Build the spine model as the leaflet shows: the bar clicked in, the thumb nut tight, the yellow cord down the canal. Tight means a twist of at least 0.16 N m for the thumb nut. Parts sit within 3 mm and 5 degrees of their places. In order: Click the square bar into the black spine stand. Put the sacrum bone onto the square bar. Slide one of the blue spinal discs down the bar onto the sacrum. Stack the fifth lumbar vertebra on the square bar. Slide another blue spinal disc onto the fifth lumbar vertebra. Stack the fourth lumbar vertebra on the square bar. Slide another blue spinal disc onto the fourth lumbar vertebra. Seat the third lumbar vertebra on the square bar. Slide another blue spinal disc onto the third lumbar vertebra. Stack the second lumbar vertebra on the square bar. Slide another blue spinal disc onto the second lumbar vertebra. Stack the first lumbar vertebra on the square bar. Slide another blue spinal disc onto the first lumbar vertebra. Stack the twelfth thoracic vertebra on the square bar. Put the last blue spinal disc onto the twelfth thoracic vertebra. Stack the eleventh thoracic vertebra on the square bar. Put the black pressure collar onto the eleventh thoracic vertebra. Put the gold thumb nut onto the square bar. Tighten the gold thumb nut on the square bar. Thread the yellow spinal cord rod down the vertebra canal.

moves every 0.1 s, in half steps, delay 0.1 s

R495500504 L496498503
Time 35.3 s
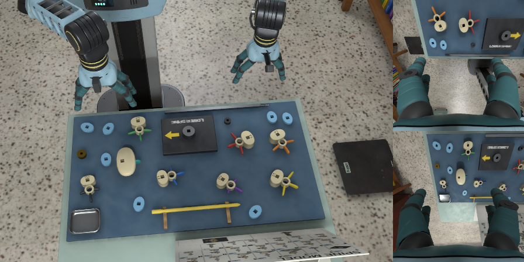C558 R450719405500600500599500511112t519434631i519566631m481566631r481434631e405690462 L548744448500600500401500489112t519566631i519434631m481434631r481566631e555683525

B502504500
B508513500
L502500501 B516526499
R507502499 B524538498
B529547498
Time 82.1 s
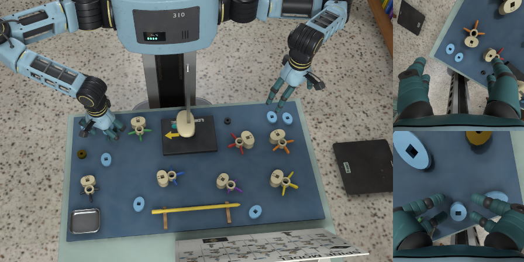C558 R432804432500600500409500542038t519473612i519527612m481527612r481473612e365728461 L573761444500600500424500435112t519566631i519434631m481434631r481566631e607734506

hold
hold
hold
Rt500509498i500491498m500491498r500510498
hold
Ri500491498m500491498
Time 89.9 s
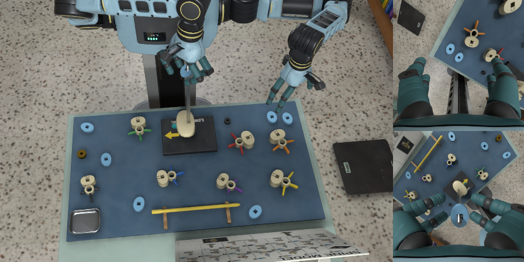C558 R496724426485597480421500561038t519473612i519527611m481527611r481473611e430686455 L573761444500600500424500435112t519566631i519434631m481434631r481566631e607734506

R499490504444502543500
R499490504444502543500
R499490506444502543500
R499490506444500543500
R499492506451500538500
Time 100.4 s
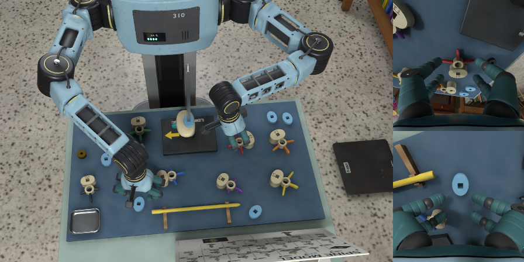C558 R466797379502600502401502512040t519472612i519528612m481528612r481472612e412729432 L534787423519598508460500592058t519537631i519463631m481463631r481537631e586737462

L508546503
L508550503
L506544503
L504534503
L502520502
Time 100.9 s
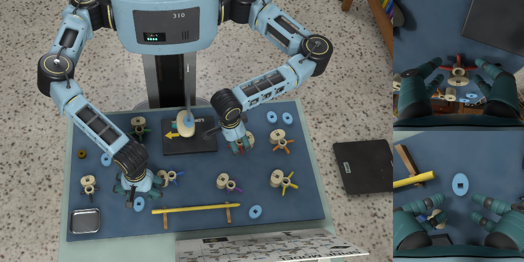C558 R466797379502600502401502512040t519472612i519528612m481528612r481472612e412729432 L535795423519598509459500591058t519537631i519463631m481463631r481537631e587740463

hold
hold
hold
Lt500494500i500506500m500506500r500494500
Lt500488500i500512500m500512500r500488500
Lt500488500i500512500m500512500r500488500
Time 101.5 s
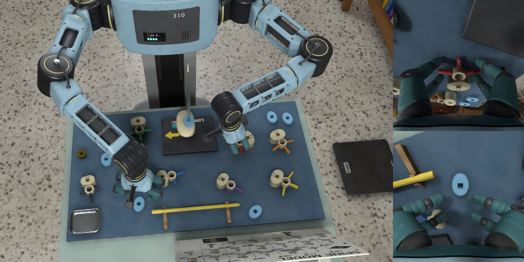C558 R466797379502600502401502512040t519472612i519528612m481528612r481472612e412729432 L536798423519598509459500591056t519536631i519464631m481464631r481537631e587741463

Lt500488500i500512500m500512500r500488500
Lt500488500i500513500m500513500r500488500
Lt500488500i500513500m500513500r500488500
Lt500498499i500503499m500503499r500497499
Lt500493498i500511496m500512496r500488496
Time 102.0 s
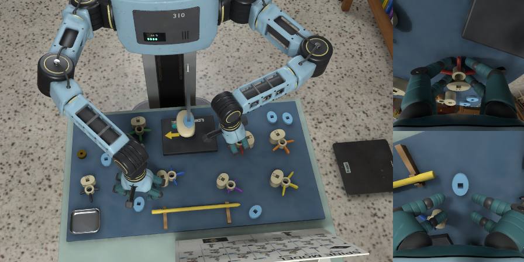C558 R466797379502600502401502512040t519472612i519528612m481528612r481472612e412729432 L536798423519598508459500591019t519517631i519482631m481481632r481520631e587741463

L500500502t500489495i500518491m500521491r500479491
Lt500484493i500525488m500528487r500472487
Li500519490m500526487
Li500516492r500473487
hold
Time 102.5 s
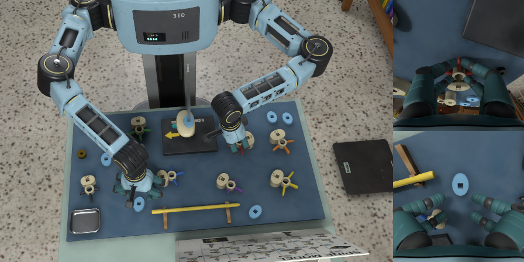C558 R466797379502600502401502512040t519472612i519528612m481528612r481472612e412729432 L536798423519598509459500591002t519510628i519492628m481484631r481517631e587741463

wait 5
L498496502
L498476502
L496448503
Re504504499 L490408503500502500500e495454493
R497498504 L481376506500504500500e487416492
L473348506500508500500e477384493
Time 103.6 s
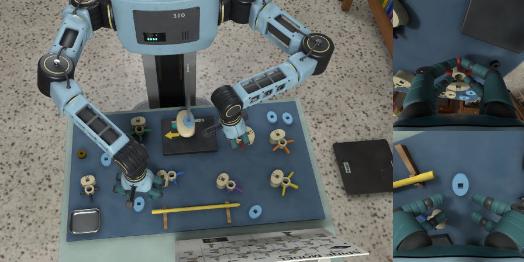C558 R466797379502600502401501512040t519472612i519528612m481528612r481472612e412730432 L535792423519598508460500591002t519510628i519492628m481484631r481517631e587738463

L465334507500512500500e464360499
L460326509502514498500e454350510
L460326511502516498500t500491496m500526487e445348523
L458326513502516500500e435352534
L456326512500516500500e426364543
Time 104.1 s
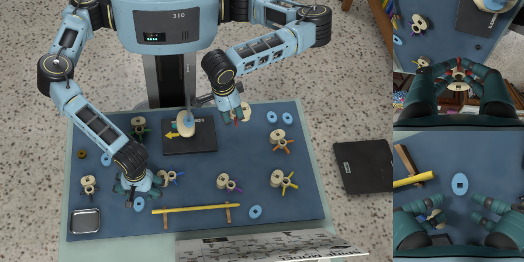C558 R466797379502600502401501512040t519472612i519528612m481528612r481472612e412730432 L528756424520598507468500595002t519510628i519492628m481484631r481517631e581712464

L452326512500514500500e415376545
L448328511500514500500e405390546
L442332512500514500500e399412535
L432338513500516500500e385428529
L411358514500516500500e360436534
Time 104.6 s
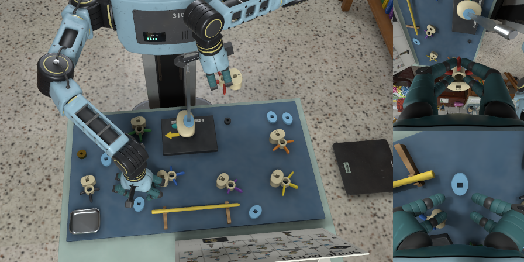C558 R466797379502600502401501512040t519472612i519528612m481528612r481472612e412730432 L518721426520598505478499598002t519510628i519492628m481484631r481517631e564687473

L393384516500516498500e332440548
L377430516498514500500e337462539
L375474516e366488519
L397514513498506500500e418508497
L429536507
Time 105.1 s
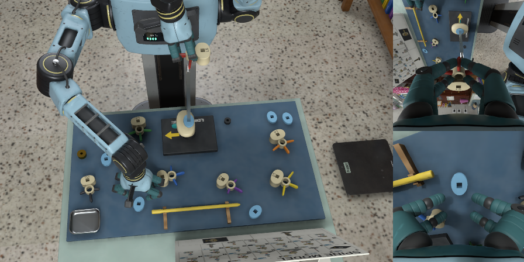C558 R466796379502600502401502512040t519472612i519528612m481528612r481472612e412730432 L495703429521598503488500599002t519510628i519492628m481484631r481517631e535676480

L461536503500502500500
hold
hold
hold
hold
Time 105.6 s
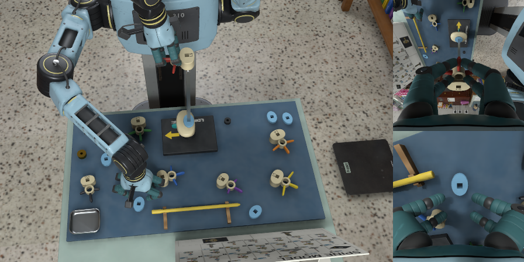C558 R466797379502600502401502512040t519472612i519528612m481528612r481472612e412730432 L488708429521598503489500599002t519510628i519492628m481484631r481517631e529678479

hold
hold
hold
L503500504
hold
hold
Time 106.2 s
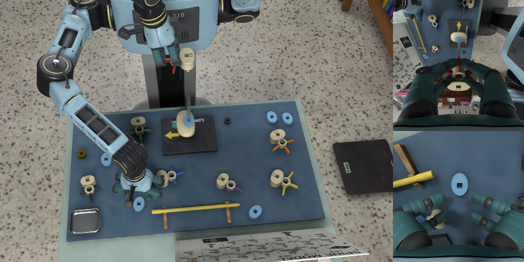C558 R466797379502600502401502512040t519472612i519528612m481528612r481472612e412730432 L489708429521598503489500599002t519510628i519492628m481484631r481517631e529678479

hold
Lt500492497m500526486r500473486
hold
hold
hold
Le491498505
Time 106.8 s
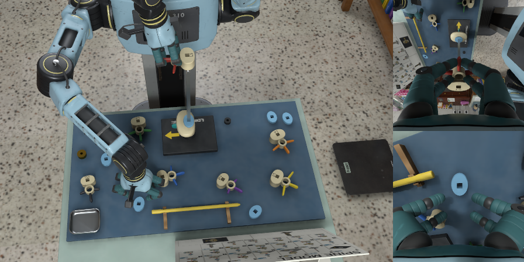C558 R466797379502600502401502512040t519472612i519528612m481528612r481472612e412730432 L489708429521598503489500599002t519510628i519492628m481485630r481517631e530678479

hold
hold
hold
hold
hold
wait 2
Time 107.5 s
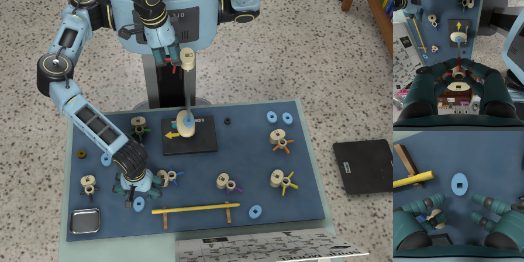C558 R466797379502600502401502512040t519472612i519528612m481528612r481472612e412730432 L489708429521598503489500599002t519510628i519492628m481485630r481517631e529677480

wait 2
L503502504
L503504504
L503506504500498500500e509504491
L503510504e512506487
L503518504
L501528504
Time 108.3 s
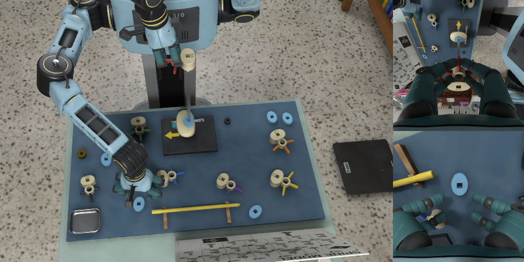C558 R466797379502600502401502512040t519472612i519528612m481528612r481472612e412730432 L489710430521598503488500599002t519510628i519492628m481485630r481517631e530677480

L501534504
L501538504
L501540504
L502542502
L502550502
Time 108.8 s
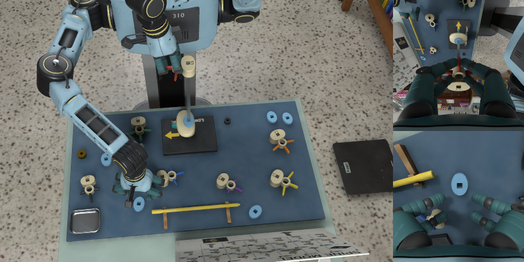C558 R466797379502600502401502512040t519472612i519528612m481528612r481472612e412730432 L489717430521598503488500599002t519510628i519492628m481485630r481517631e533677479

L500562502
L502588502e523512477
L502612502e524514473
L502630502500500500500i500514493e518518468
L502636502e508518469
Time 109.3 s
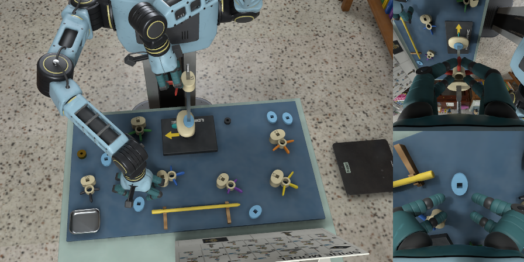C558 R466797379502600502401502512040t519472612i519528612m481528612r481472612e412730432 L489734430521598503488500599002t519510629i519492628m481485630r481517631e537679477

L501638504e500522468
L501636504e494524467
L502622502e492524469
L502598502
L502562502
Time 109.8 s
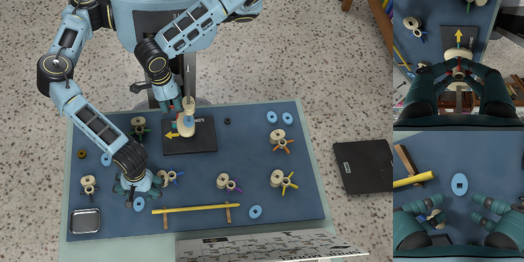C558 R466797379502600502401502512040t519472612i519528612m481528612r481472612e412730432 L489759430522598503488499599002t519510629i519492628m481485630r481517631e537683470

hold
hold
hold
hold
L502500502
Le478488517
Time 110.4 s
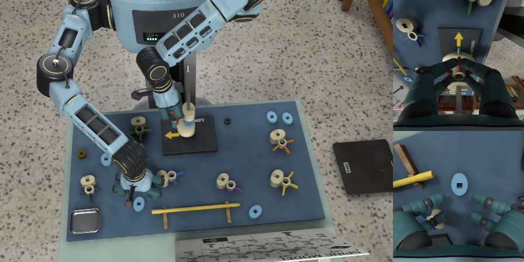C558 R466797379502600502401502512040t519472612i519528612m481528612r481472612e412730432 L489767430521598503488500599002t519510629i519492628m481485630r481517631e536684468

Le457478535
Le441470549
Le439476548
Lr500472485
hold
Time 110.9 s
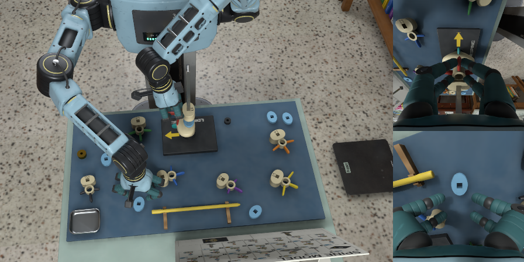C558 R466797379502600502401502512040t519472612i519528612m481528612r481472612e412730432 L489767430521598503488499599002t519510629i519492628m481485630r481517631e529680475

hold
hold
hold
R497512496498498502500r500501500 L502516502
R493526491496498503500 L502534502e505516474
R493536491496498503500 L502544502e508520467
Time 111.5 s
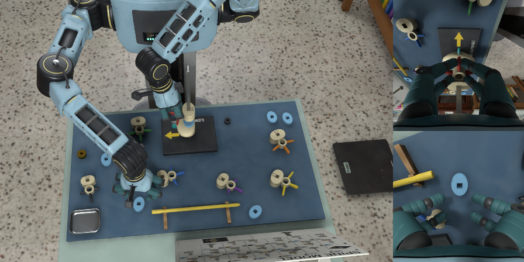C558 R466797378502600502401502512040t519472612i519528612m481528612r481472612e412730432 L489768430521598503488500599002t519510629i519492628m481485630r481517631e526680477

R497540496 L502540502e510520467
R500536500 L502526502
R500530502
R500518502
hold
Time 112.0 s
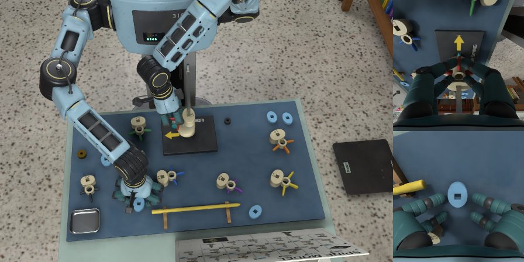C558 R465804377500600500401500511040t519472612i519528612m481528612r481473612e413733431 L489775430521598503488499599002t519510629i519492628m481485630r481517631e527682472

hold
Rt500501500i500499500r500500499
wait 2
Rt500509497i500491497m500491497r500509497 Lt500496499i500507497m500514495r500485494
Rr500510498 Lt500501500i500500501m500499500r500499500e507504491
Rt500509497i500491497m500491497 Lt500502500i500498500m500498500r500502500
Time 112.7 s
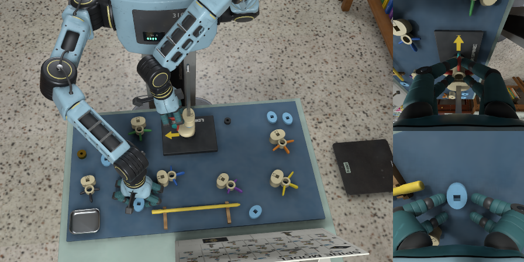C558 R465805377500600500401500511037t519474612i519527612m481527612r481474611e413734431 L489775430521598503488500599002t519510629i519492628m481484630r481517630e527683472

Rt500501499i500503500m500494499r500506499 Lt500504500i500496500m500496500r500504500
Rt500502499i500497498m500499499r500501499 Lt500512501i500486501m500490500r500510500
Rt500503498i500494497m500498498r500502498 Lt500524502i500474502m500477500r500523500
Lm500478500r500525499
Li500484501m500487500r500512500
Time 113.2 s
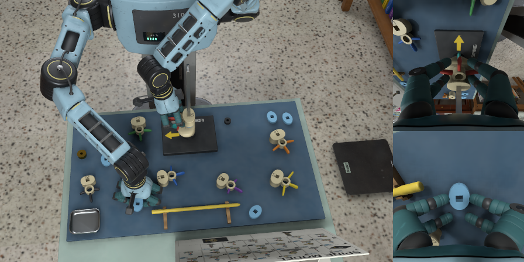C558 R465806377500600500401500511028t519479609i519523609m481518608r481483608e413734431 L489775430521598503488500599036t519528631i519475630m481470631r481532631e528683471

Rr500501499 Lm500497500r500502500
Li500496500r500496500
hold
Lr500498500e509506491
L492488501e514512484
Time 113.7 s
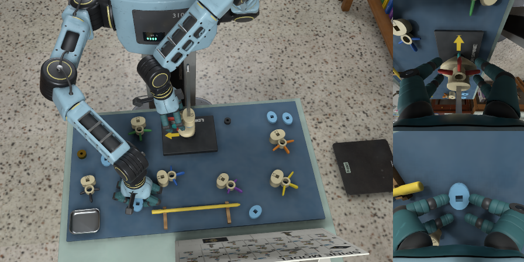C558 R465806377500600500401500511028t519479609i519523609m481517607r481484607e413734431 L489775430521598503488500599057t519537631i519463631m481463631r481538631e528683471

L478470499e515514480
L470454480500494500500e505518478
L474446452500484500500e499528466
L499452431500466500500e505534460
L538464424500444500500e528536459
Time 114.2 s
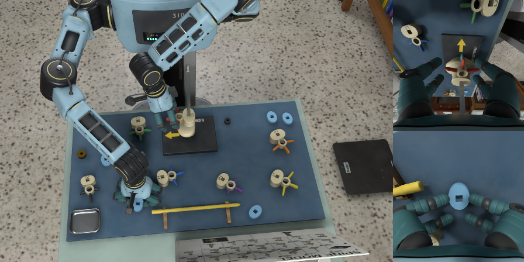C558 R465805377500600500401500511028t519479609i519523609m481517607r481484607e413734431 L485768426521598504483499599057t519537631i519463631m481463631r481537631e530685468

R502498502 L575476433498428500500e558534461
R502492502 L602480449498418500500e585532467
R502482502 L616484465498416500500e600528477
R502472502 L622484478500416500500e609528488
R501458504e502476502 L624492490500416500500e613528499
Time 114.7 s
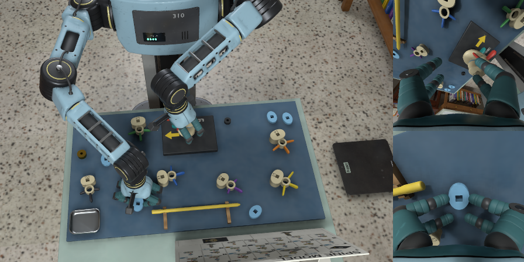C558 R465804377500600500401500511027t519479609i519523609m481517607r481484607e413733431 L501763413516598514437499577057t519537631i519463631m481463631r481537631e542692460

R501442506 L627502499500416500500e618534508
R506418515500496500500 L630518505500416498500e619538516
R514396530500490500500 L634530512500416498500e620548524
R522378547500480500500 L635540516500416498500e621558532
R528368560500470500500 L637550518500416498500e619566542
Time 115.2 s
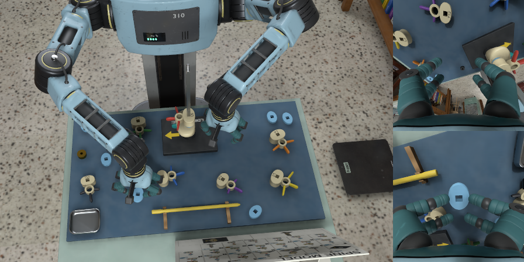C558 R466790379501600499400501508027t519479609i519523609m481517607r481484607e411726432 L527765413505598520404499528057t519537631i519463631m481463631r481537631e567698463

R531366569502462502500 L640556521500418498500e614574550
R533364573502458502500 L644564523500418498500e605578558
R533366573502456502500 L646570525500422498500e596582565
R533366573502454500500 L648574528500430498500e582578569
R531366573502454500500 L634568526500446498500
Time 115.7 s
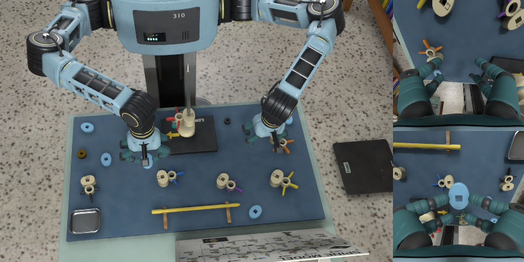C558 R473763393500600499402500482027t519479609i519522609m481517607r481484607e409713436 L556777417493598520404499471057t519537631i519463631m481463631r481537631e590713473

R531366573502454500500 L610558523500468498500e544554550
R531366571502454500500 L577540516e526542530
R531366571502454500500 L541522509500496498500
R533366571502456500500e548442533
R533366571502456500500e554428548
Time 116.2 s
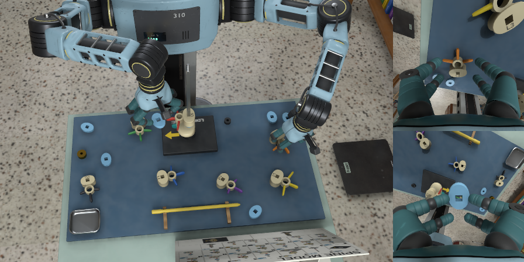C558 R479738405500600499411500454027t519479609i519522609m481517607r481484607e413703441 L574787420489598518412499453057t519537631i519463631m481463631r481537631e600724483

R534372575502456502500e557424556
R540384580502456500500e558428562 L498498502
R545410589500460500500e551446553
R552446598500468500500e539464541
R548486593500476500500e523480525
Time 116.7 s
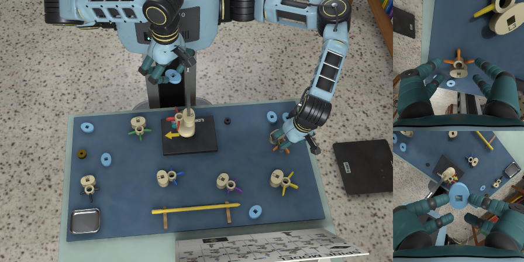C558 R489712422500600500431500428027t519479609i519522609m481517607r481484607e424688451 L575787420490598519412500453057t519537631i519463631m481463631r481537631e600724483

R538520576
R524532550
R510524528
hold
hold
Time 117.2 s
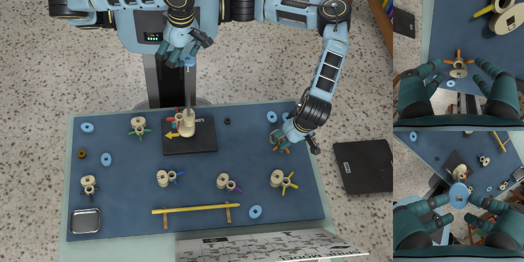C558 R495715434500600499437499422027t519479609i519522609m481517607r481484607e426686455 L575787420490598519412500453057t519537631i519463631m481463631r481537631e600724483

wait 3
R496500501
L494498501
R496500501
R496500501
hold
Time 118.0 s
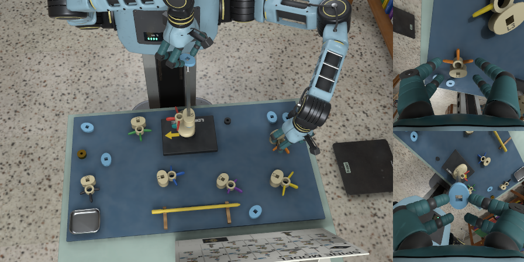C558 R495715434500600500437500422027t519479609i519522609m481517607r481484607e426686454 L574787420490598519412500453057t519537631i519463631m481463631r481537631e600724483

hold
R497508504
R499514504500502500500
R499522504
R497524504
R497528504500502498500
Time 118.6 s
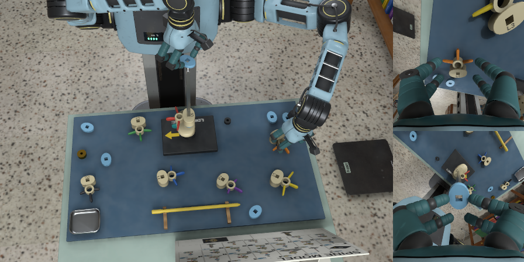C558 R495716434500600500437500423027t519479609i519522609m481517607r481484607e425686454 L574787420490598519412500453057t519537631i519463631m481463631r481537631e600724483

R498532502
R498534502
R498530502
R497520504
R497510504
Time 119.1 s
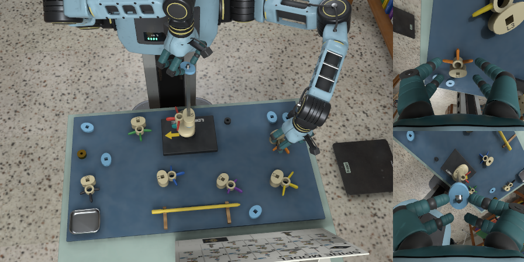C558 R495723434500600500436500423027t519479609i519522609m481517607r481484607e423688452 L574787420490598519412500453057t519537631i519463631m481463631r481537631e600724483

hold
hold
Ri500496499
Rt500501500i500499500
Rt500499500i500501500m500501500r500499500
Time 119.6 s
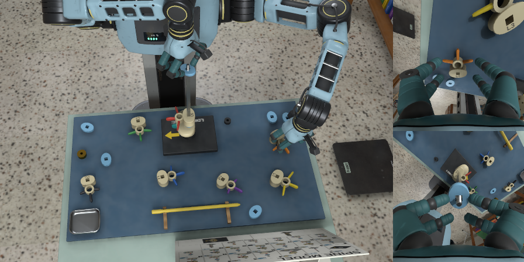C558 R495725435501600500436500423027t519479609i519522609m481517607r481484607e423688452 L574787420490598519412500453057t519537631i519463631m481463631r481537631e600724483

Rt500496500i500503500m500503500r500497500
Rt500495500i500503501m500505500r500494500
Rt500494502i500506503m500508503r500490503
Rt500496502m500507504r500492504
Rt500498502i500502502r500494504
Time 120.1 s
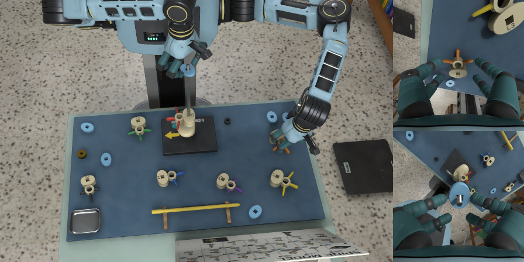C558 R495725435501600500436500423036t519474610i519526611m481521608r481479608e423688452 L574787420490598519412500453057t519537631i519463631m481463631r481537631e600724483

Ri500499500m500503502
Ri500499499r500498501
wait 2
R498500502498500500500
R500502498491500489500
R505504495481500477500
R509504491471500464500
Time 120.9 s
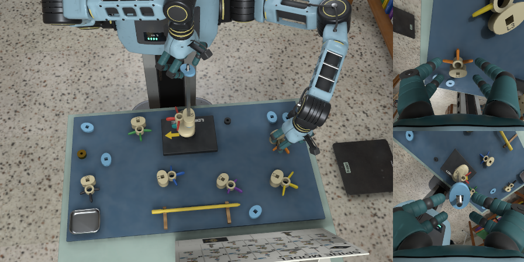C558 R496725435501600500436500423039t519473612i519527612m481527611r481473612e422688452 L574787420490598519412500453057t519537631i519463631m481463631r481537631e600724483

R512502487462498455500e424498512
R514500488458498448500e415500515
R514496486457498446500
R514492488457498444500
R514488488455498444500
